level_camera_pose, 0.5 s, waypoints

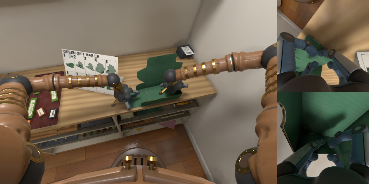R 281 778 542, 34 87 35, 9 -39 91, 15, tips 0 -1 179, 35 0 133, 0 34 132, -33 -2 131. L -73 818 450, 26 96 7, -93 27 -25, 2, tips 0 -12 168, 34 0 132, 0 -34 133, -34 0 132. Base. Head 1 57. Camera 823, 0 84 54, 100 0 0
R570694386534587535509461591015t500500500i500500500m500500500r500500500 L482705363526596507407527475002t500500500i500500500m500500500r500500500 B500500500 E500500

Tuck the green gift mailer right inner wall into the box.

R572697385528589535510461591024t500493504i500499500r503501507 L481708362523597506406524474049t500547523m500499501
